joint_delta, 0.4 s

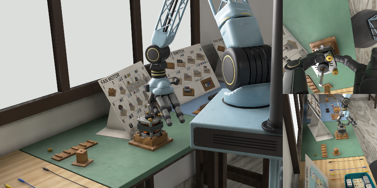R joints 53 36 22 126 -32 24 -148, 487 -289 920, 0 0 -100, -80 60 0, 25, tips 0 -26 158, 30 125 157, 0 23 160, -30 125 157. Torso joints 580. Base. Camera -184 1257 1524, 42 -86 -29, -90 -42 -6

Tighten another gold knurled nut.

R500500500500501500502490t500501500i500500500m500491500r500499500 B500500500
